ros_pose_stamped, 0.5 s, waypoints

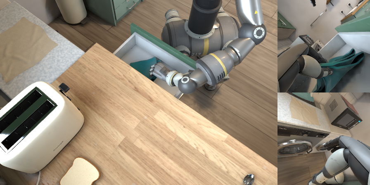R 550 23 1115, 1 0 -100, 100 0 1, 81, tips 13 -10 103, 18 89 104, 3 89 105, -11 90 102, -24 88 86. L 387 452 835, 33 -37 -87, -57 65 -50, 4, tips 17 -28 106, 19 -46 107, 4 -43 106, -11 -38 102, -23 -39 92. Camera 481 965 1696, -1 -43 -90, -99 9 -4
right_pose: {position: {x: 0.5501, y: 0.0226, z: 1.1148}, orientation: {x: 0.707, y: 0.707, z: 0.002, w: 0.001}}
right_gripper: {position: 0.0806}
right_thumb: {thumb_x: 0.0125, thumb_y: -0.0103, thumb_z: 0.1033}
right_index: {index_x: 0.0177, index_y: 0.0890, index_z: 0.1043}
right_middle: {middle_x: 0.0033, middle_y: 0.0895, middle_z: 0.1053}
right_ring: {ring_x: -0.0105, ring_y: 0.0899, ring_z: 0.1022}
right_little: {little_x: -0.0237, little_y: 0.0878, little_z: 0.0858}
left_pose: {position: {x: 0.3873, y: 0.4521, z: 0.8348}, orientation: {x: -0.342, y: 0.903, z: -0.242, w: 0.092}}
left_gripper: {position: 0.0041}
left_thumb: {thumb_x: 0.0171, thumb_y: -0.0280, thumb_z: 0.1059}
left_index: {index_x: 0.0186, index_y: -0.0461, index_z: 0.1066}
left_middle: {middle_x: 0.0036, middle_y: -0.0432, middle_z: 0.1061}
left_ring: {ring_x: -0.0107, ring_y: -0.0384, ring_z: 0.1021}
left_little: {little_x: -0.0230, little_y: -0.0395, little_z: 0.0921}

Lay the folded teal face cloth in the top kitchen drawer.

right_pose: {position: {x: 0.5502, y: 0.0226, z: 1.1147}, orientation: {x: 0.707, y: 0.707, z: 0.002, w: 0.001}}
left_pose: {position: {x: 0.3854, y: 0.4534, z: 0.8317}, orientation: {x: -0.344, y: 0.897, z: -0.258, w: 0.101}}
left_gripper: {position: 0.0000}
left_thumb: {thumb_x: 0.0147, thumb_y: -0.0494, thumb_z: 0.0981}
left_index: {index_x: 0.0168, index_y: -0.0330, index_z: 0.1023}
left_middle: {middle_x: 0.0039, middle_y: -0.0375, middle_z: 0.1031}
left_ring: {ring_x: -0.0104, ring_y: -0.0386, ring_z: 0.1025}
left_little: {little_x: -0.0231, little_y: -0.0394, little_z: 0.0921}
